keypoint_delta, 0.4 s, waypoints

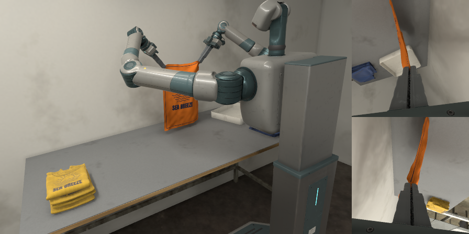R 144 213 1638, -63 75 -19, 47 17 -87, 2. L -94 212 1504, 50 76 43, -48 -17 86, 2. Base. Camera 665, -3 34 94, 100 8 0

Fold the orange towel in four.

R515520475502501496498499504 L509520475504501496500499504 B500499500
